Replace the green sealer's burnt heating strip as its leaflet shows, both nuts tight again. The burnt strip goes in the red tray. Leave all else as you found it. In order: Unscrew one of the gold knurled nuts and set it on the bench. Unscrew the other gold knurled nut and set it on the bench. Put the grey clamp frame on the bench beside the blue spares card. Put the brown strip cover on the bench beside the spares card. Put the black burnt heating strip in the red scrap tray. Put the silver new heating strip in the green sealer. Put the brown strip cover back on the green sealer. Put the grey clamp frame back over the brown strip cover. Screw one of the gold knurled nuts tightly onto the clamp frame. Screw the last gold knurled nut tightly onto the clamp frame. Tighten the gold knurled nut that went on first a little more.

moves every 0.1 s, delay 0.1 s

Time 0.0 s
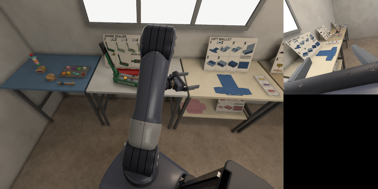C550 R577628386596507525526494404110e513547338

hold
B500496500
B502487500
R501500501 B503475500
B505463500
B506451500
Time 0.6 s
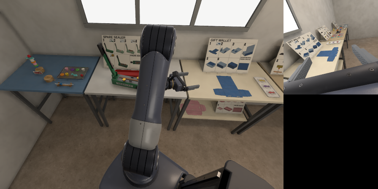C549 R582624393597507525526494404110e519543345

B507444500
B507440500
B507438500
B507438500
B507440500
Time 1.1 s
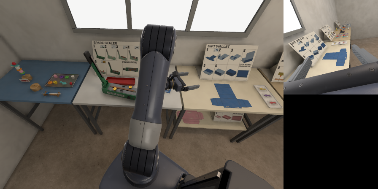C550 R577630389596507527528493404110e514549340

B507447500
B506456500
B504466500
B502477500
R499499498
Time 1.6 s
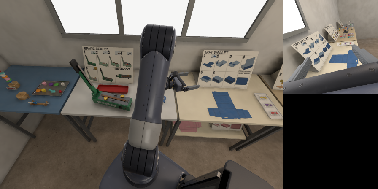C550 R576629388596507526526493404110e513548339

hold
hold
hold
hold
hold
